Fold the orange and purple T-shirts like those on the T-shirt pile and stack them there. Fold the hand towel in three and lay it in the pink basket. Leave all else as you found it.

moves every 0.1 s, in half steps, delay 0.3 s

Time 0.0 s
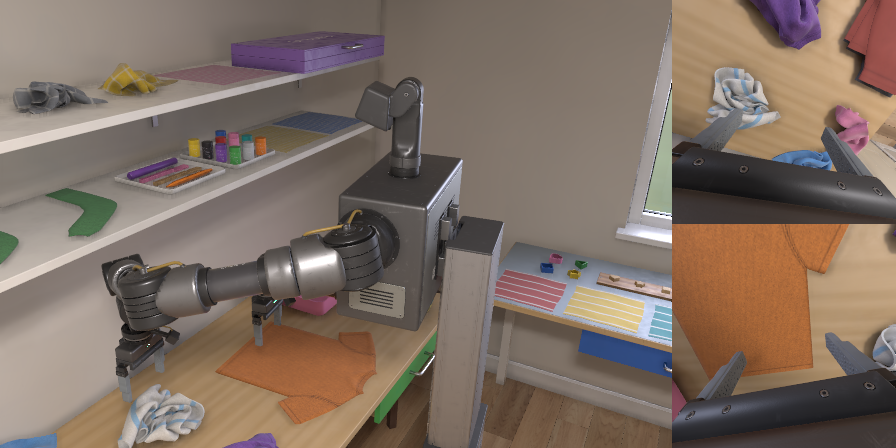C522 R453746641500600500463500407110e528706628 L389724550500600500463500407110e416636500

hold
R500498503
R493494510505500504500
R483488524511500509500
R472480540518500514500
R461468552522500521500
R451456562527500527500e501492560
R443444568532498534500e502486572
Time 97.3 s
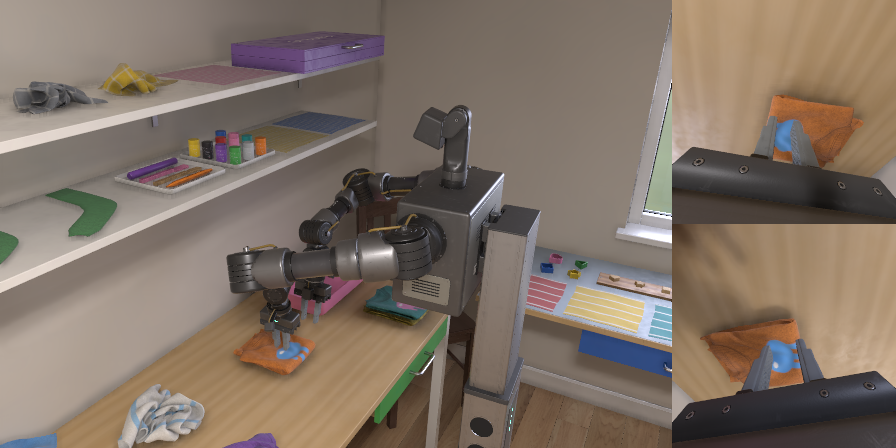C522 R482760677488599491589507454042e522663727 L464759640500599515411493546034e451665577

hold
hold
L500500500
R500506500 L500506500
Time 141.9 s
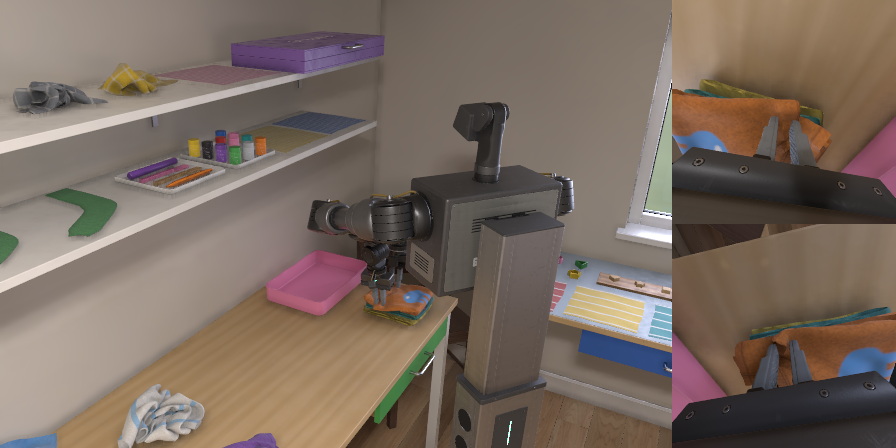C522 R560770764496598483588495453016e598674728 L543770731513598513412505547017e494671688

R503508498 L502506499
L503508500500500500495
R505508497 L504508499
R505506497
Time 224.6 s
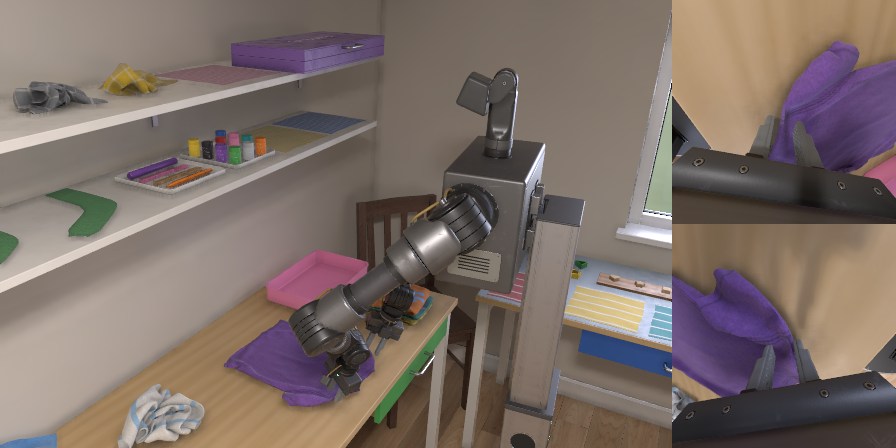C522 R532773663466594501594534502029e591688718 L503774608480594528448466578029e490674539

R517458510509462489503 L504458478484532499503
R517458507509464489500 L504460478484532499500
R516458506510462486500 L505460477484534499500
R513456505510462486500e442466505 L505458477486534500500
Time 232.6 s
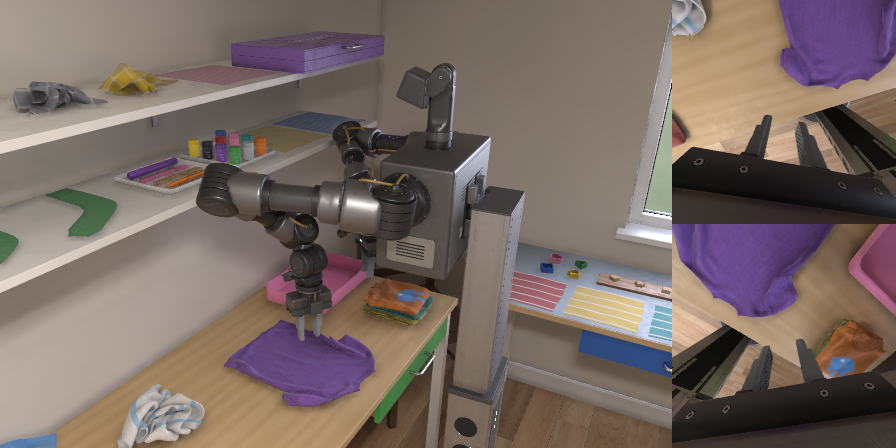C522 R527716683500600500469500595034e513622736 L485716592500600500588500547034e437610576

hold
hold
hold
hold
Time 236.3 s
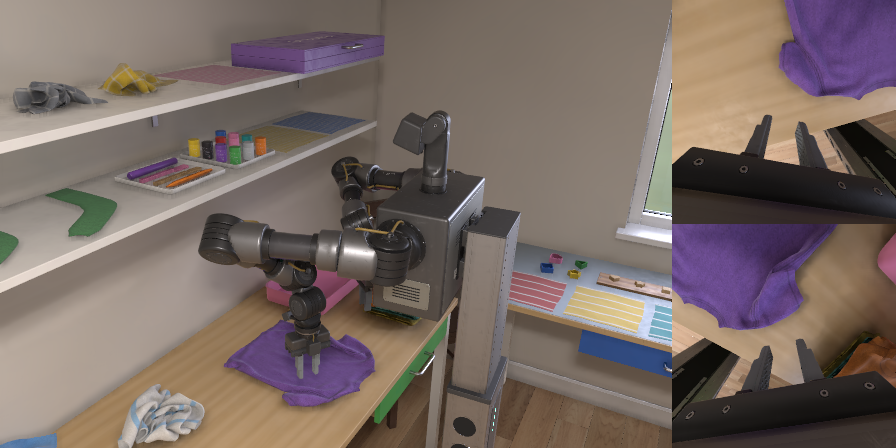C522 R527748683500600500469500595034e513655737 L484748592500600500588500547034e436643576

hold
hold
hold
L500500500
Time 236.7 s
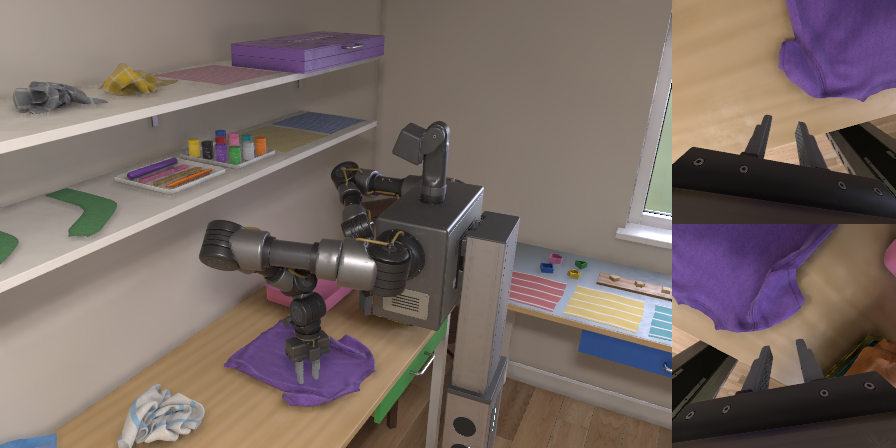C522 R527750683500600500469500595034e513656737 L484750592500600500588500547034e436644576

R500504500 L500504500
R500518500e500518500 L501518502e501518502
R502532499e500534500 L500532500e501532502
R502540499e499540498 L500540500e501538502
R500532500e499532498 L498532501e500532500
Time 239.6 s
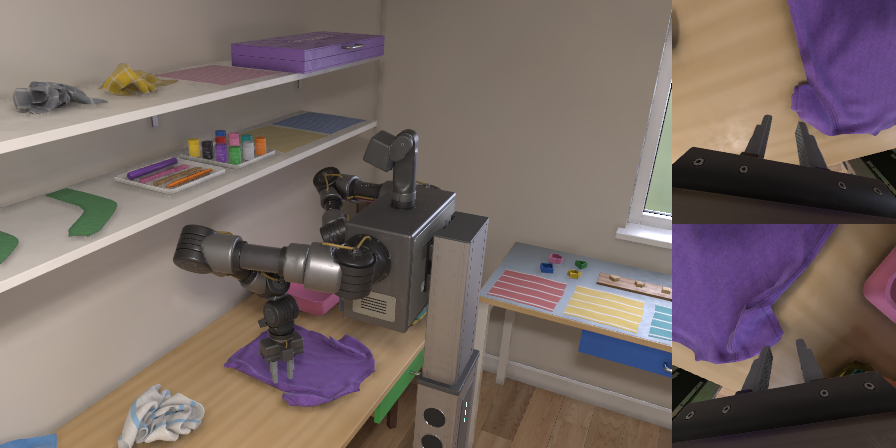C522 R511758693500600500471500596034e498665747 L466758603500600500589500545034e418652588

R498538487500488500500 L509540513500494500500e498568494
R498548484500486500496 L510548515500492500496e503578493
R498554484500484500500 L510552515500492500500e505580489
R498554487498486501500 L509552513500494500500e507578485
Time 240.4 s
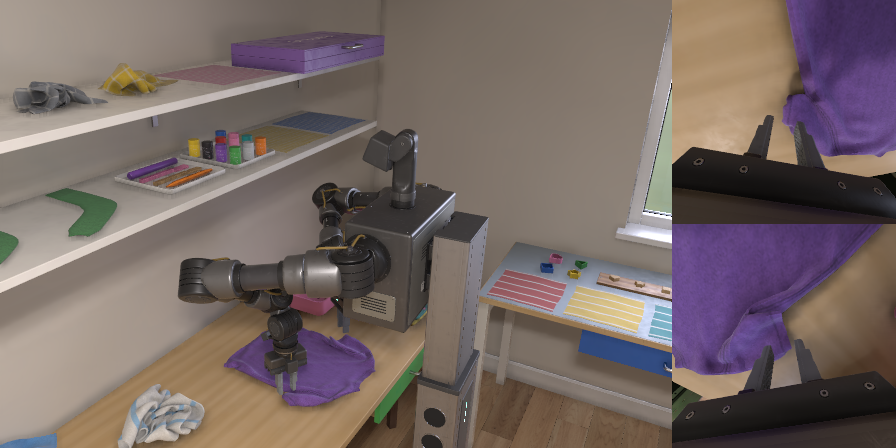C522 R510774688500600500458500591030e498680744 L469773608500600500586500551030e419676584

R500520500 L500518503
hold
hold
R500500500
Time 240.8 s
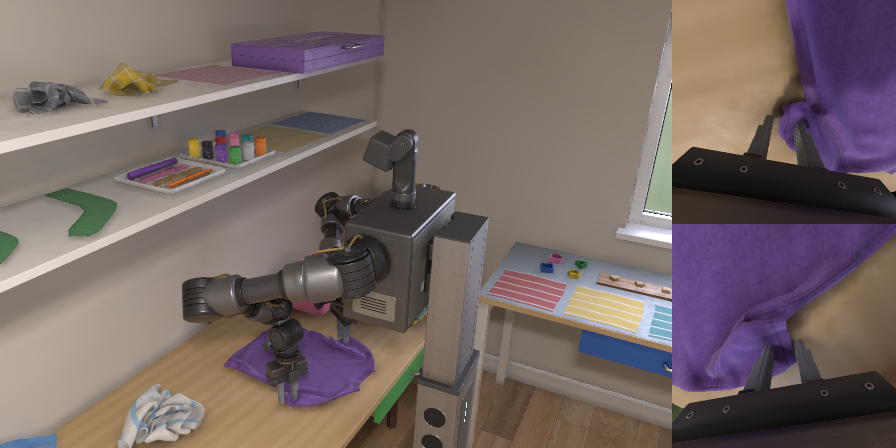C522 R510781688500600500457500590030e500687743 L469780608500600499586500551030e420684581

hold
hold
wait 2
R500498497 L499500498
hold
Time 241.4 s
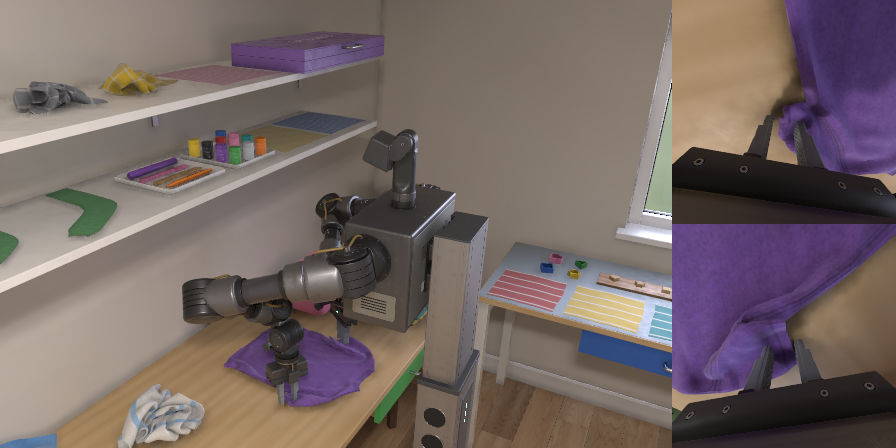C522 R510781688500600500457500590030e501687743 L469780608500600500586500551030e420684581

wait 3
R500502500 L500502500
R499504498
R499504498 L500504500
R500504500 L500504500
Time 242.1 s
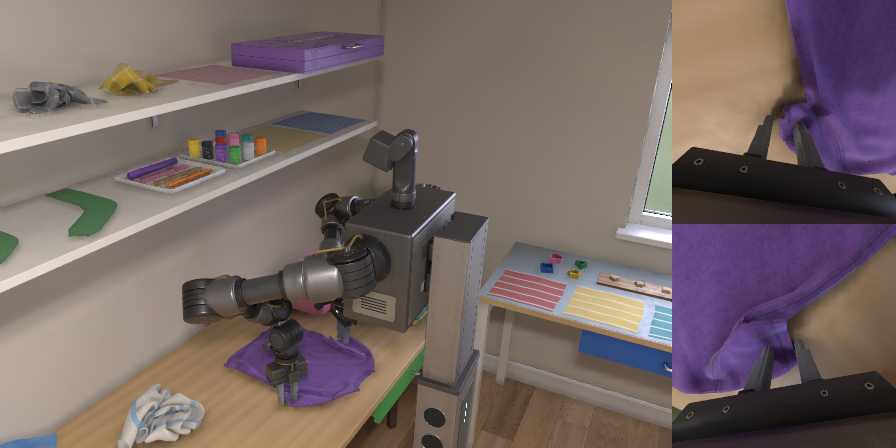C522 R510781688500600500457500590030e500687743 L469780608500600500586500551030e420684581

R500506500 L500506500
R500506500500502500494 L500506500500500500494
R502506499 L503504500
R502506499500500500490 L504504502500500500491
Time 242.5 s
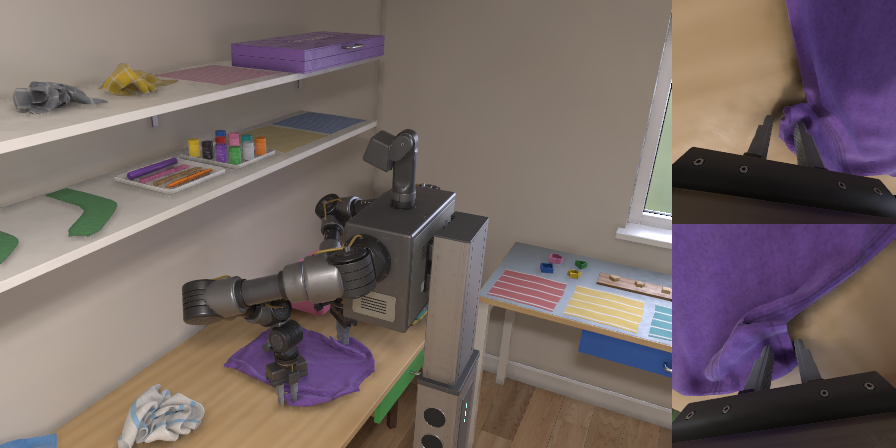C522 R510782687500600500457500590030e501688743 L469781608500600500586500551030e421685580

R502504496 L504504502
R500504497501500502495 L504504502500500500493
R502504496 L505504504
R502504496502500499497 L505504504500500500497
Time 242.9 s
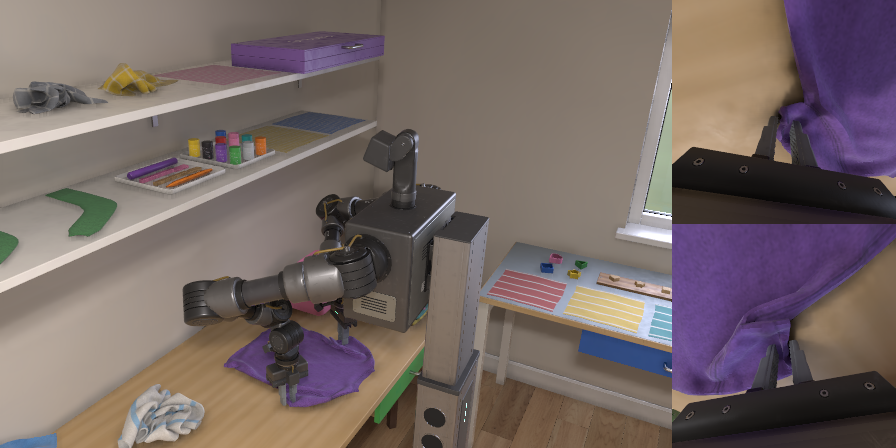C522 R510782687500600499457501591016e501688743 L469782608500600500586500551019e421685581

R504504495 L505504504
R502504496500500500495 L504504502500500500495
R504504495 L505504504
R504504495 L505504504
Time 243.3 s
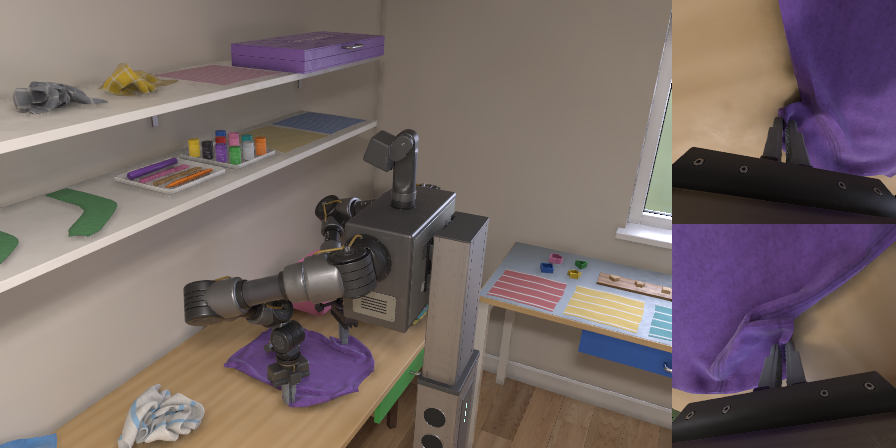C522 R510782686500600500458500591007e500688741 L470782609500600500586500551007e421686582

L504504502
hold
hold
hold
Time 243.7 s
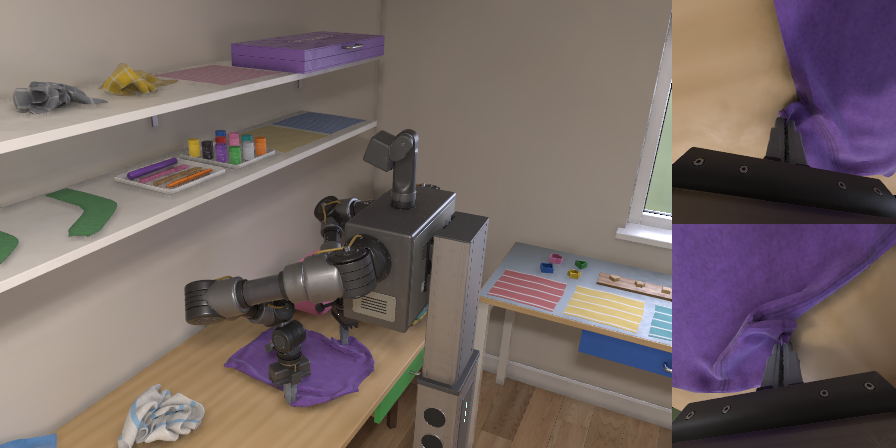C522 R511782685500600500458500591002e499689741 L471782610500600500586500552003e421686583

hold
R503500505500512500500 L502500499500498500500
R507494510500526500500 L502496499500496500500
R510490515500532500500 L502492499500496500500
R509486513500530500500 L500488500500496500500
R506490508502520499500 L500490500
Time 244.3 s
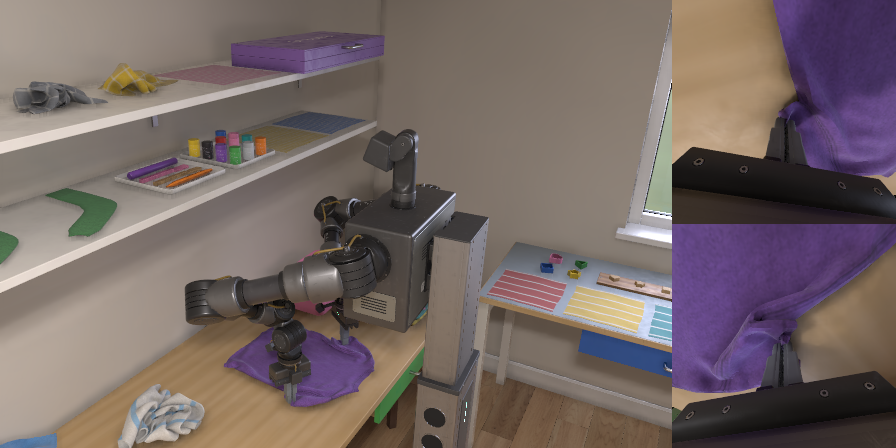C522 R511782685500600499462501593002e500689742 L471782609501600500585499552003e421686583

hold
hold
hold
hold
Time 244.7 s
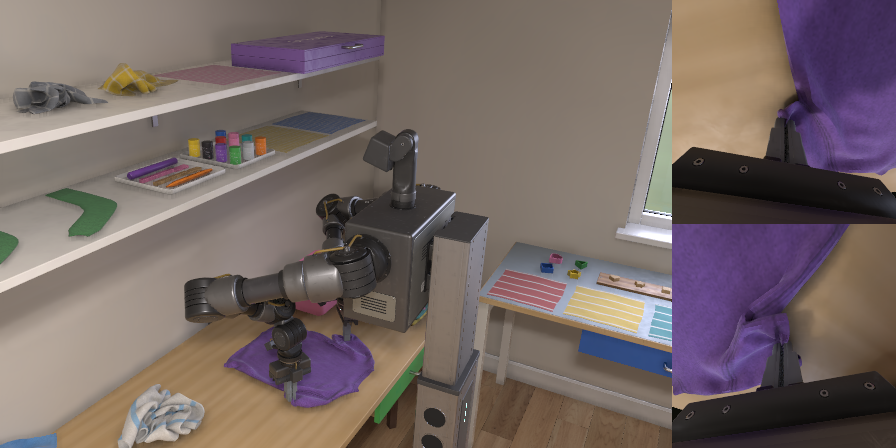C522 R513780688500600500479500598002e501687743 L471780610500600500584499554003e421685583

hold
R502500503500502500500 L500500500498498501500
R502500506500506500500 L499500498
R504502509500510500500 L499500498500498500500
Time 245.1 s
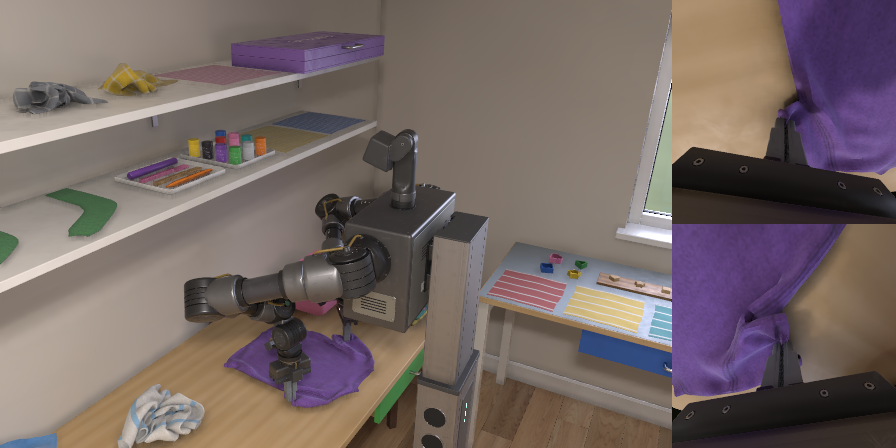C522 R513780688500600500479500598002e500687743 L471780609501600500584499554003e421685583

R505502511500512500500 L499500498500496500500
R507500510500512500500
R507500510500512500500 L499500498500498500500
R507500510500512500500 L499500498500498500500
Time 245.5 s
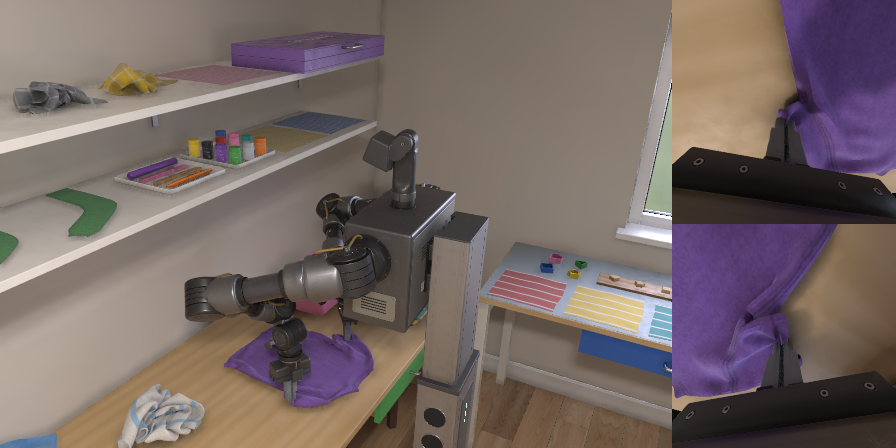C522 R513780689500600500484500599002e502687745 L471780609500600500583500555003e421685584

R507502510500512500500 L499500498500496500500
R507502510500512500500 L502500499500496500500
R507500510500510500500 L502500499500496500500
R507500510500510500500
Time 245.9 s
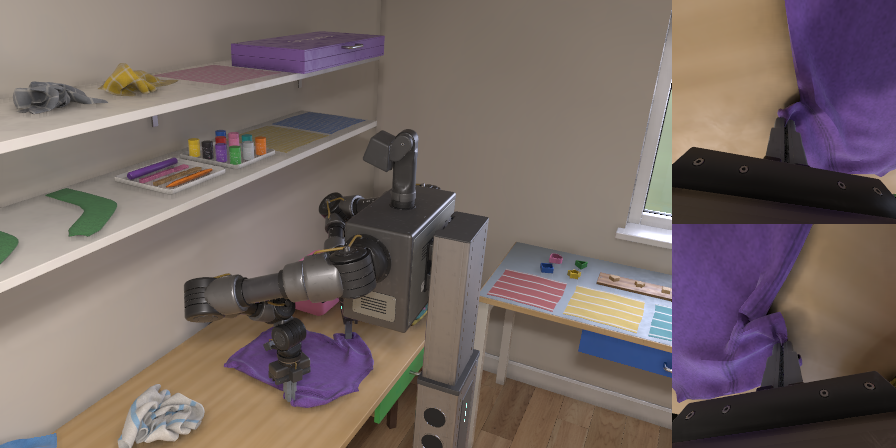C522 R514780691500600500492500600002e504687747 L471780609500600500582500557003e421685583

R505500511500512500500 L499500498500498500500
R506500508500510500500 L499500498500498500500
R505500507500508500500 L499500498500496500500
hold
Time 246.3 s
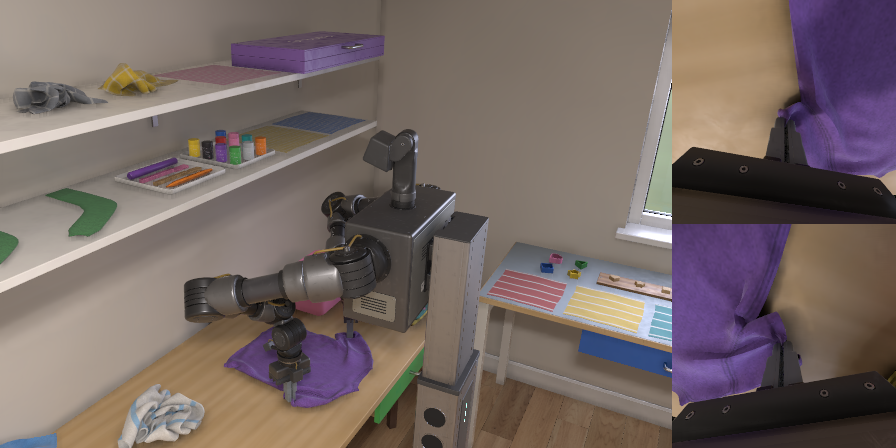C522 R516780693500600500500500600002e507688750 L471780609500600500581500559003e421685583

hold
R500500500501502502500
hold
R500500500500500500500
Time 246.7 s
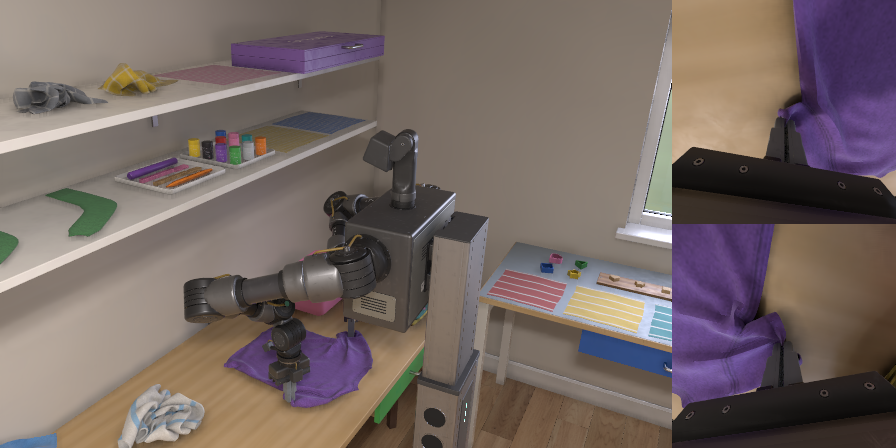C522 R517780694500600500505500600002e508688751 L471780609500600500580500560003e421685583

hold
hold
hold
hold
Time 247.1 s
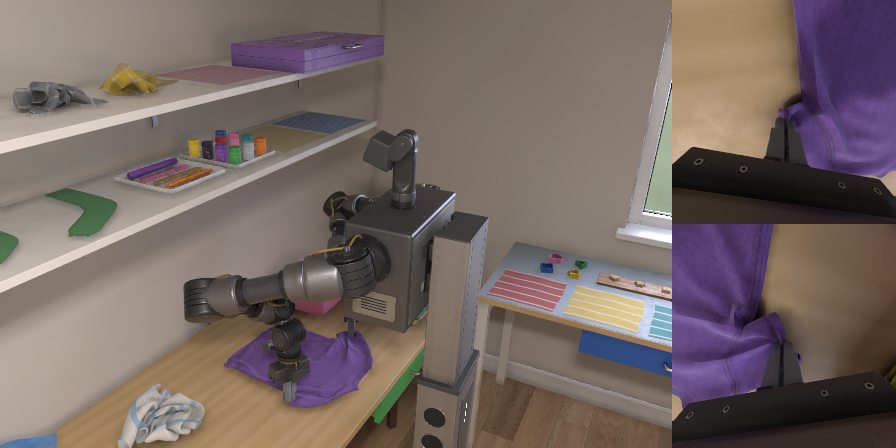C522 R517780694500600500505500600002e507688751 L471780608500600500580500560003e421685583

hold
L499498498500500500515
L497490500500500500528
L496476508500496500500
L494462519502488499500
L492456533503476498500
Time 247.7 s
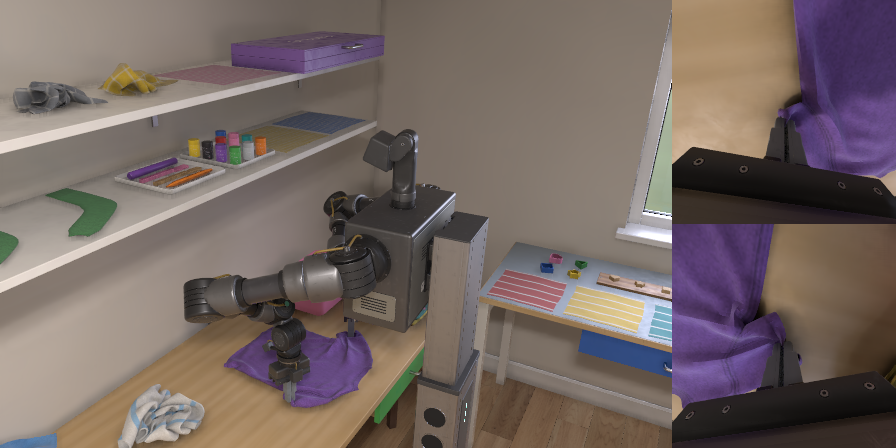C522 R516780694500600500505500600002e507688751 L471780608500600500580500560010e421684582

L490456541504468495500
L486462549503464493500
L485470555503462493500
L486474556504462495500
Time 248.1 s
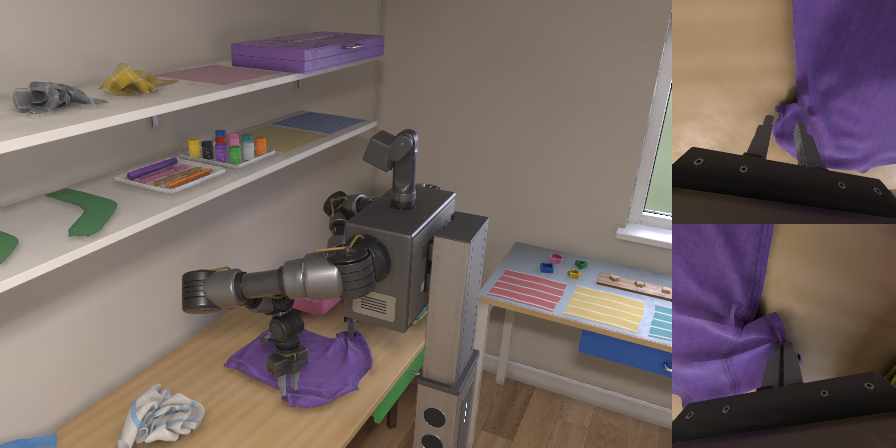C522 R516780694500600500505500600002e507688751 L469772613501600502572498569031e419676585

L488474555505462494500
L488472555505462494500e498472511
L488470555505462494500e500472514
L485472555504462495500e499472516
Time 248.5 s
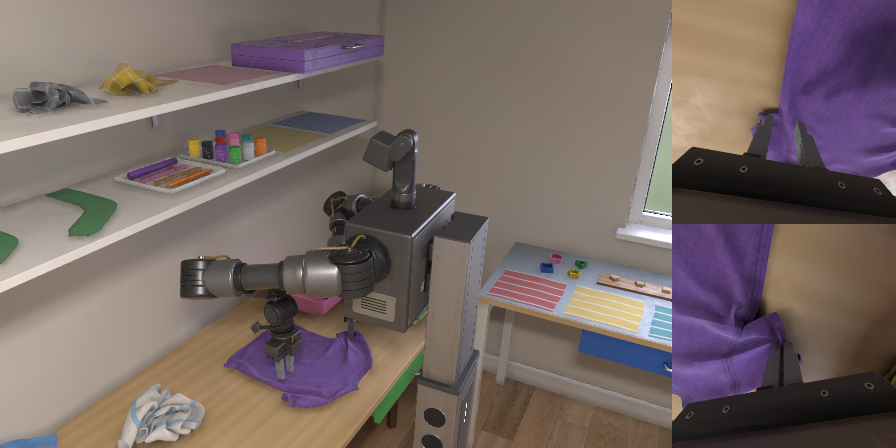C522 R516780694500600500505500600002e507688751 L466766624505600505551494586031e418670588

L484474553505462494500
L484474553505462494500
L483474556504462492500
L484476560504462492500
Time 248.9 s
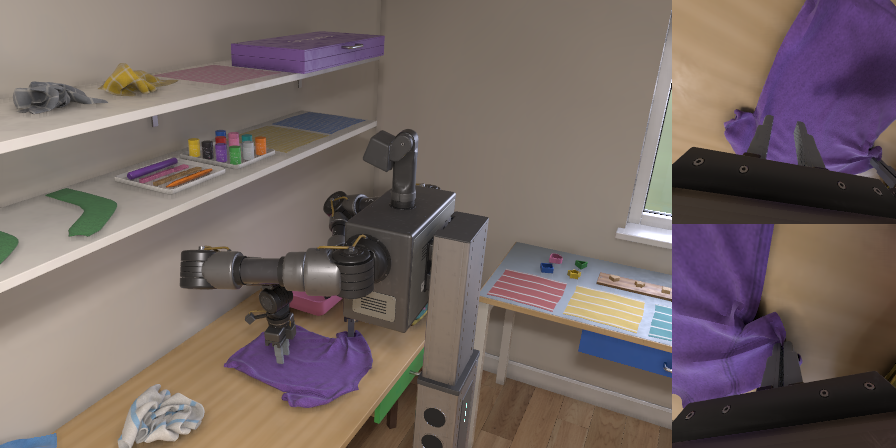C522 R516780694500600500505500600002e507688751 L463760635507599510526489596031e418665590

L485484565504464492500
L487494568503464490500
L488502570502464489500
L485506572502464486500
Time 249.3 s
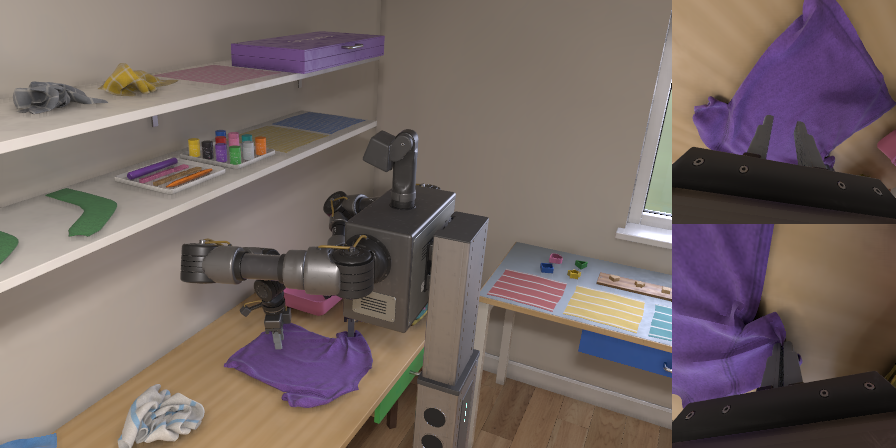C522 R516780694500600500505500600002e507688751 L460755647509598515498485599031e419663593

L485506575504464488500
L485508575504464488500
L488508577504464488500e515516538
L490508579504464488500
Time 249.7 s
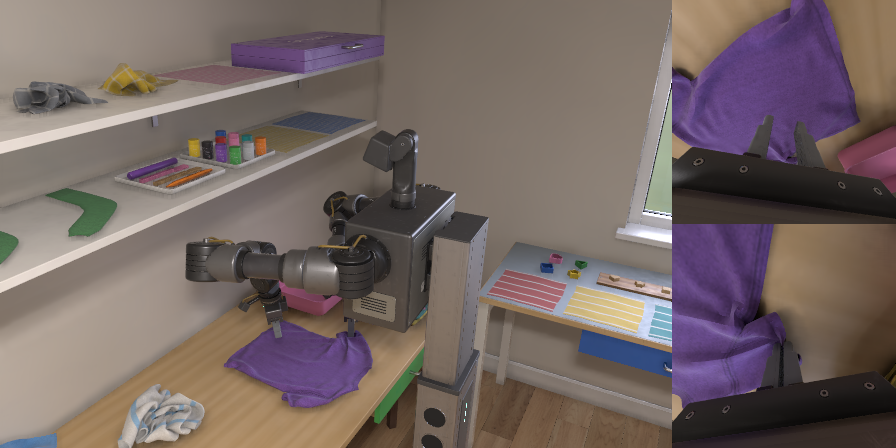C522 R516780694500600500505500600002e507688751 L457755662514597519472485595031e421666599

L490506579504464488500
L489504574504462488500
L489502571504464488500
L488508573504464488500
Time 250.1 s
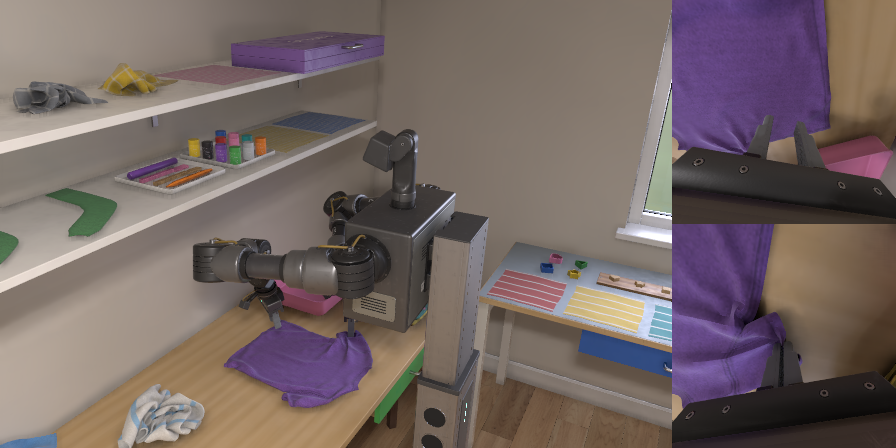C522 R516780694500600500505500600002e507688751 L455757678517596524448488584031e424670607

L486516576504464488500
L491528577502466486500
L497534576501468487500
L502538565500474490500
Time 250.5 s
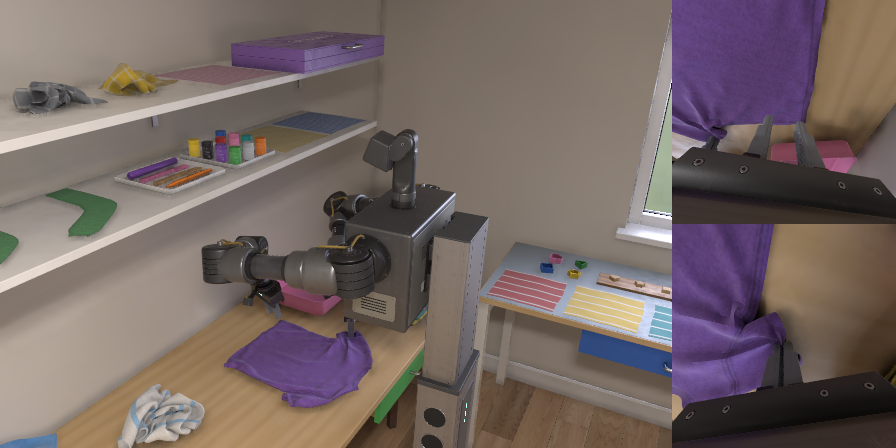C522 R516780694500600500505500600002e507688751 L452758693518593531427492568031e429675615

L504534551501480492500
L503522528
L501508509502496499500
hold
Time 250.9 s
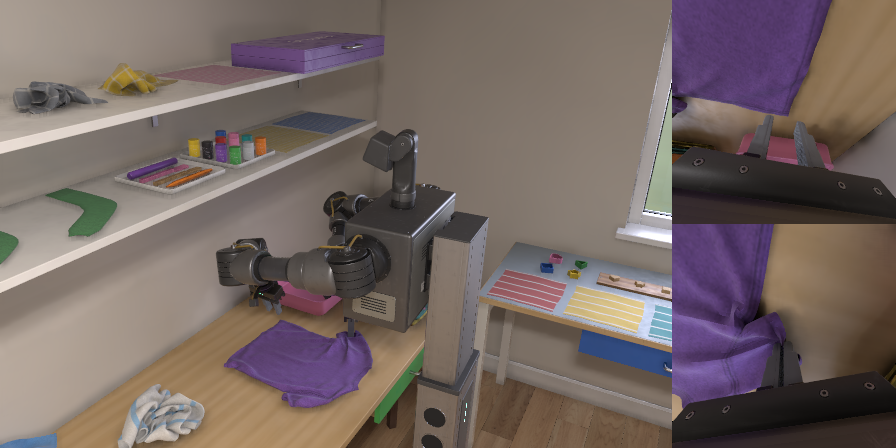C522 R516780694500600500505500600002e507688751 L452765707520592535414499551031e438682625

hold
hold
L503510505
L507520510
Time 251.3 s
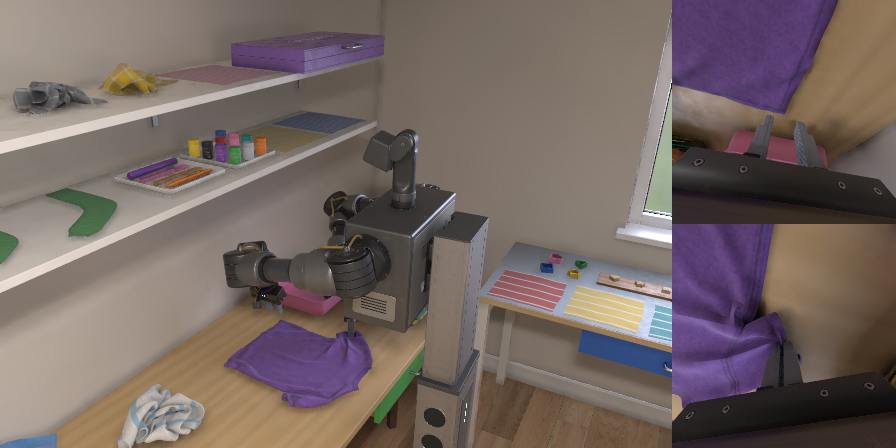C522 R516780694500600500505500600002e507688751 L452767709520591536412500548031e438684626

L512530516
L513534518
L515538521
L514538520
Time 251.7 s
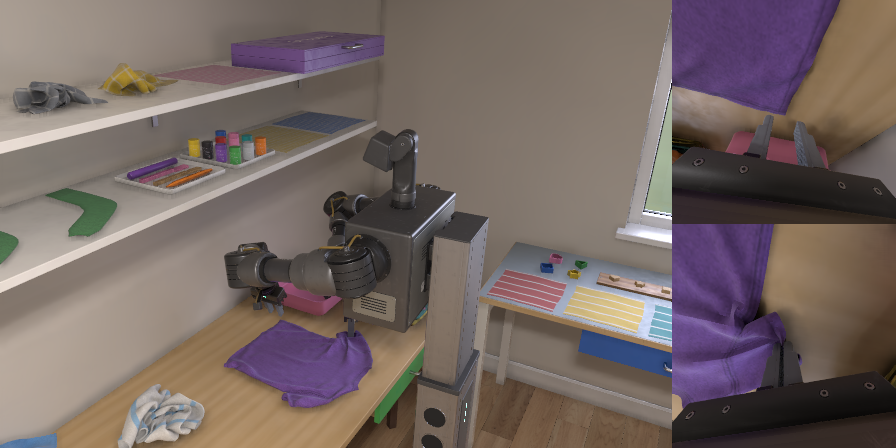C522 R516780694500600500505500600002e507688751 L453770711520591536412500548031e441686628

L512534516
L508526511
L506516505
hold
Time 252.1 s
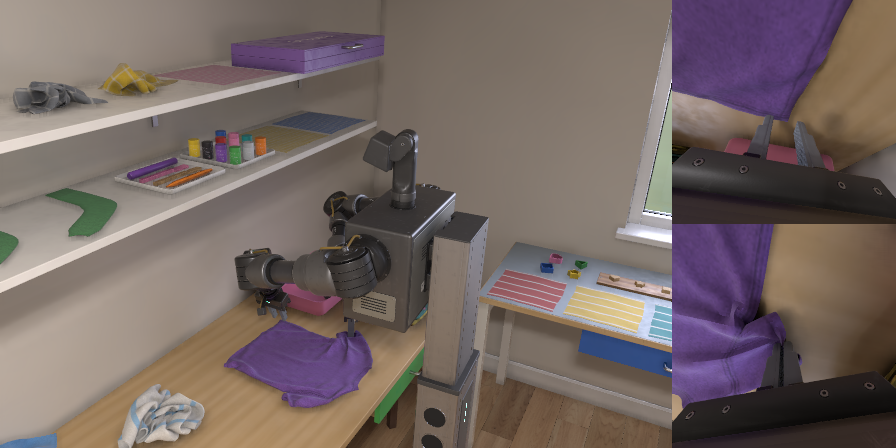C522 R516780694500600500505500600002e507688751 L456778715520591536412500548031e448690634

hold
hold
hold
hold
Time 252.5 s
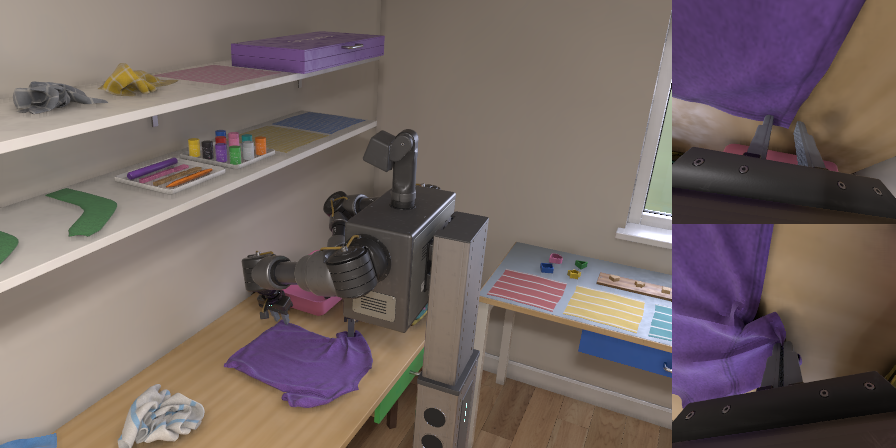C522 R516780694500600500505500600002e507688751 L457780716520591536412500548031e450691635

L500500500
L500502500
L501504502
L501506502
L501506502
L501506502500500500494
L503506500
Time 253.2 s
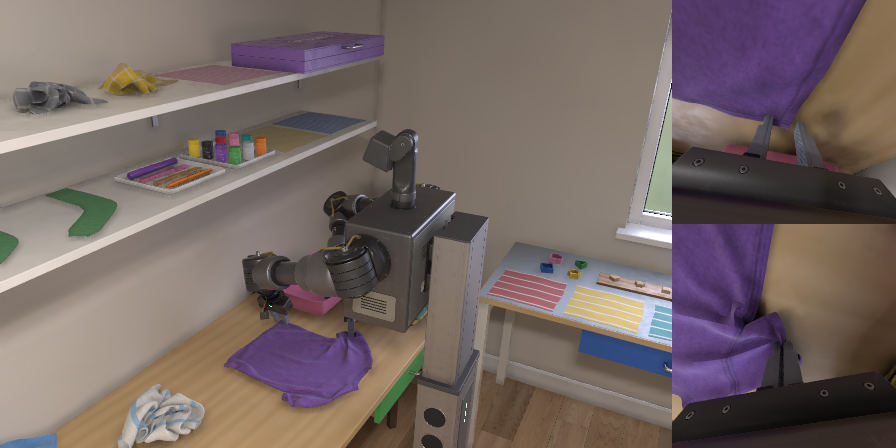C522 R516780694500600500505500600002e507688751 L457781716520591536412500548031e450692635

L504506499498500501488
L506506498
L503506498500500500493
L506506498
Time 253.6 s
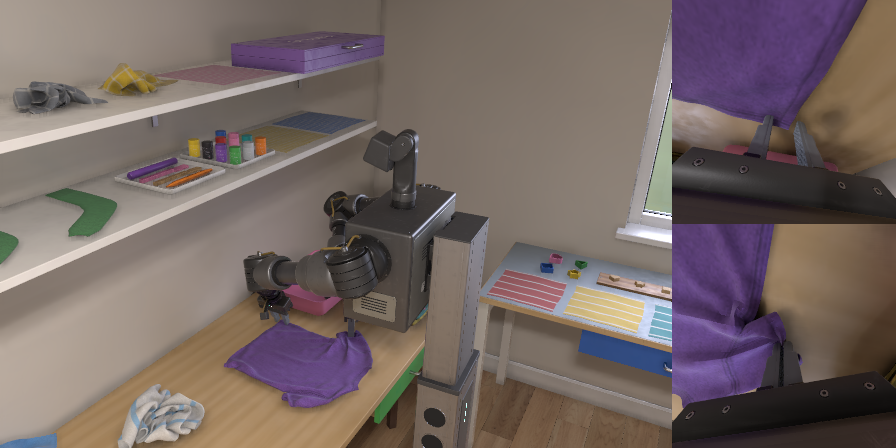C522 R517780694500600500505500600002e507688751 L457781716520591536412500548019e451692636

L505506497500500500496
L507506495
L505506497500500500495
L507506495
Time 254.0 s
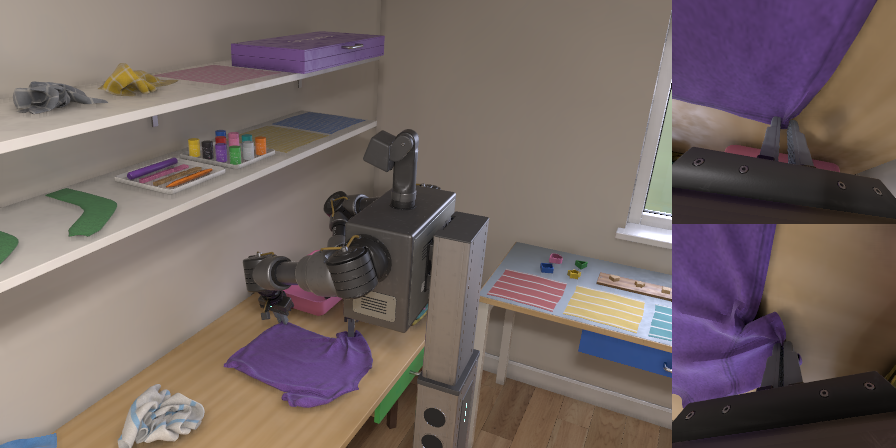C522 R517780694500600500505500600002e507688751 L458781716520591536412500548006e450692635

L505506497
L505506497
hold
hold
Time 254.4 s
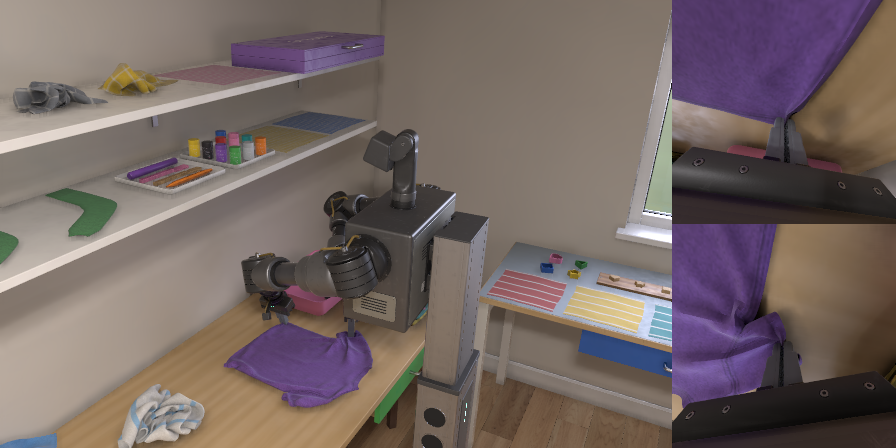C522 R517780694500600500505500600002e507688751 L459781715520591536412500548003e449692634

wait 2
R499488498500504500500 L502500496
R498476494502506499500 L501492494
R496462491502508499500 L497480495502502499500
R495454486502510499500 L494470495503502498500
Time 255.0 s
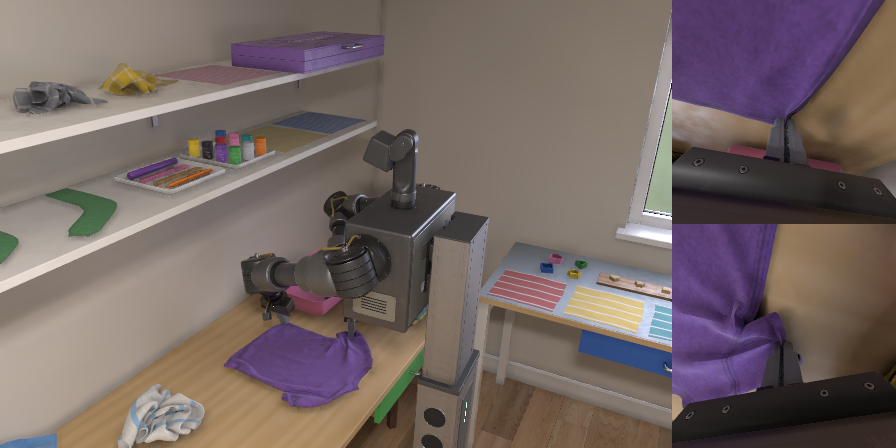C522 R517780694500600500505500600002e507687750 L459781715520591536412500548003e449692634

R493450483503510498500 L492468489
R489452481503510498500e450446454 L492468486503500498500
R487454478503510498500e446434448 L490472483503500498500
R486454473503508498500e447428442 L491476480503500498500
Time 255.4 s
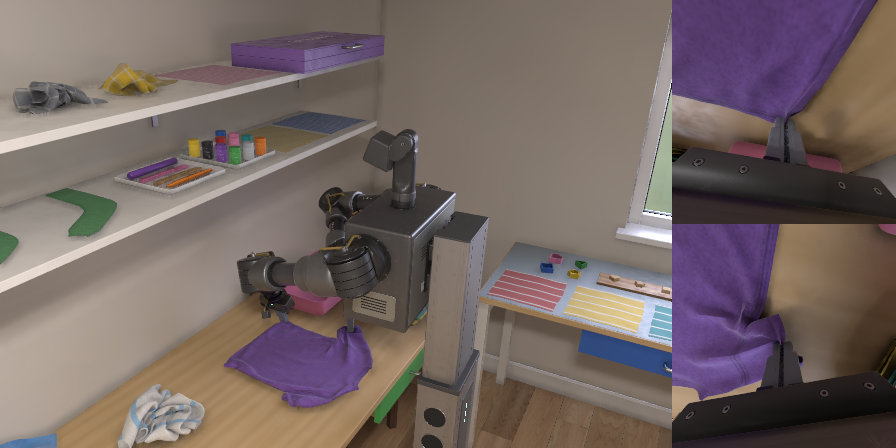C522 R516772692500600501511499599002e500680746 L458777714521591537413500549003e445690631

R484456467503508498500e451434442 L491476480503500498500
R482460464502508499500 L491478477504500499500
R479468461502508499500 L489482474
R475476459502508499500 L488484472503502498500
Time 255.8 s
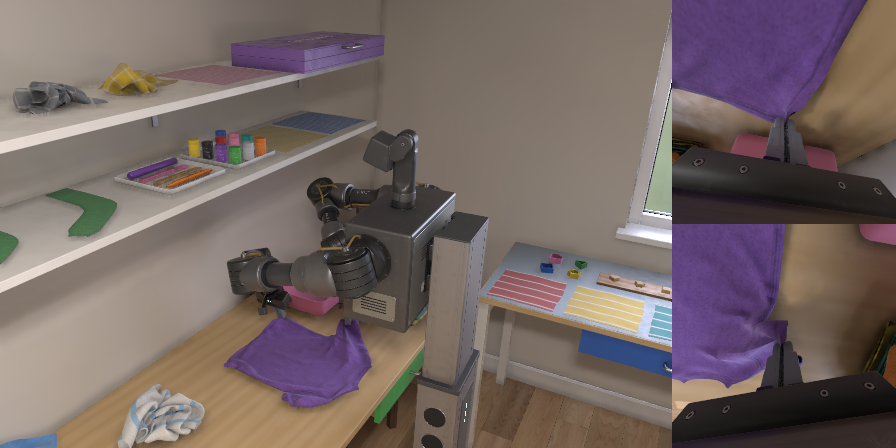C522 R512761686502600503518496598002e489666734 L456771710522589539413501549003e439688625

R474482457504508499500 L483486473
R473486455504508499500 L482490471503500498500
R473492455502508499500 L482492471503500498500
R473498455502508499500 L482494468503500498500
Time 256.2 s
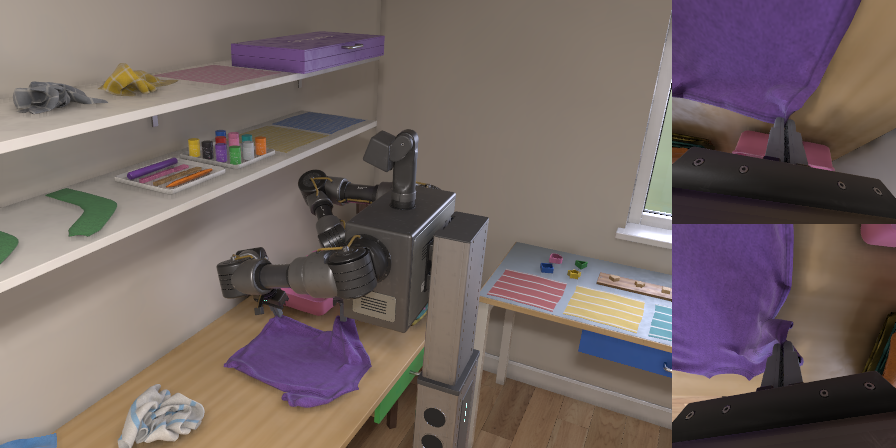C522 R508756679503600504523495597002e483660724 L454768705523588541413500549003e434687617

R473504455502508499500 L485498469503500498500
R475508454503508500500 L484504467503500498500
R473516455503508500500 L484508467503500498500
R474522457504508499500 L484510470503500498500
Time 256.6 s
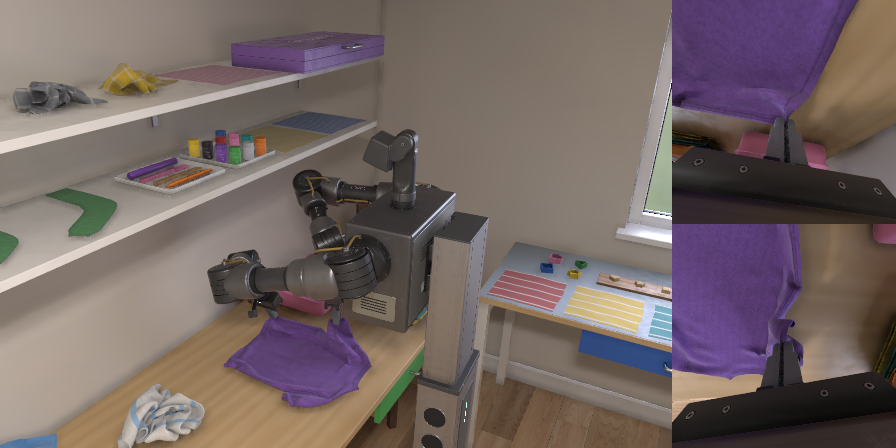C522 R503755670504600507528492596002e480658714 L450766699524587543413500549003e430688609

R478528462503508500500 L486516473503500498500
R484534464503508500500 L487522475504500499500e492510471
R485538469503508500500e495528462 L489528478504500499500
R485542472503510500500 L489528481503500498500
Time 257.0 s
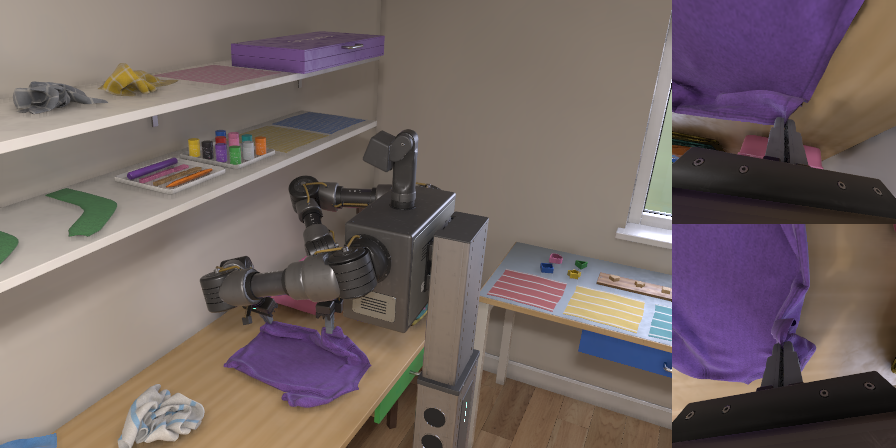C522 R497759661505599509534490594002e477662705 L447768693526586545413501549003e427690602

R487546478503510500500e503548476 L490530485503500498500
R491548484503508500500 L493530490
R493540490503508500500 L497526495504500499500
R495530493 L498518497
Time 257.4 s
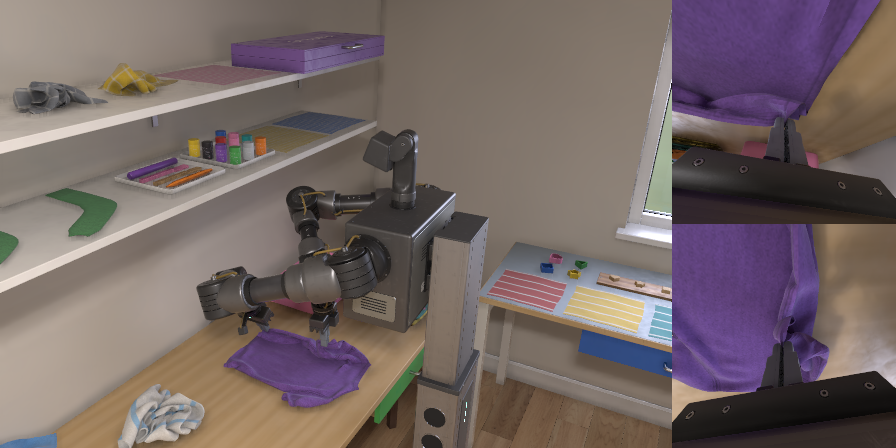C522 R494767655506599511540488591002e477670698 L444773688527584547413501549003e427693598

R498516497502504499500 L498510497
hold
R500500500500500500500
hold
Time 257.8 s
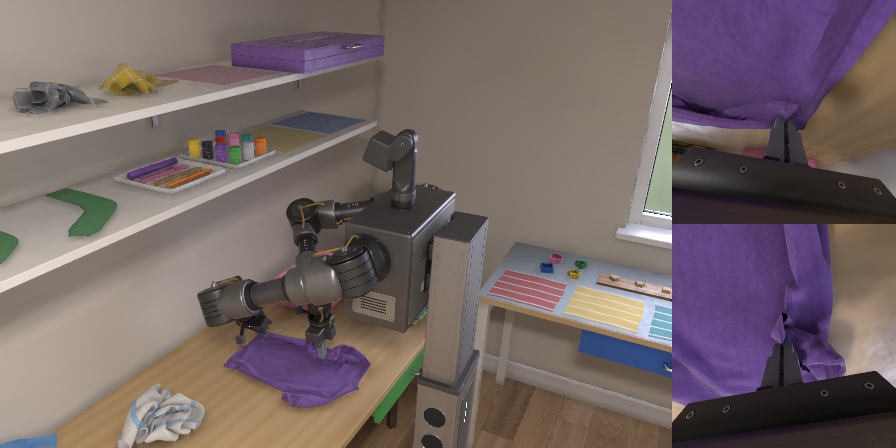C522 R493775653506599512543486589002e478676695 L444778687527583549413500549003e428696596

hold
hold
hold
R503494500500502500500 L503492505502500499500
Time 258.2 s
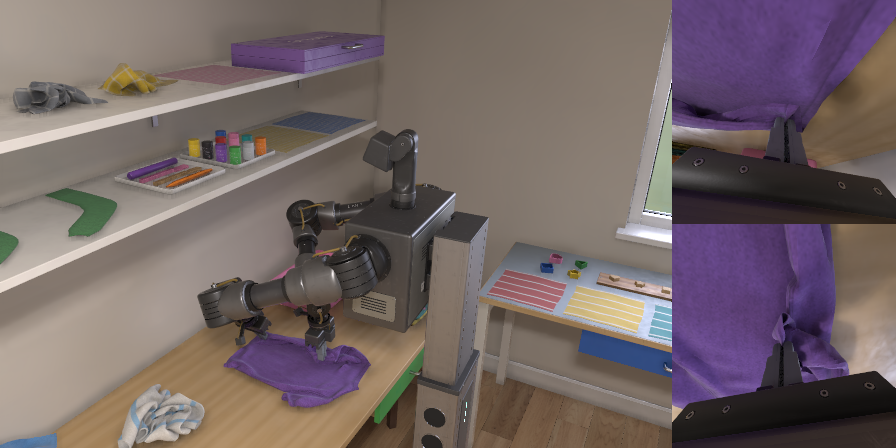C522 R493775653507599512544486589002e478676695 L444778687527583549413500549003e428696596

R506490501500504500500 L505482511503500498500
R509486499500506500500 L506472515507500495500
R509484496501508502500 L508468519509500496500
R508486494501508502500 L512468524509502496500
R505490494501508502500 L515470528509502496500
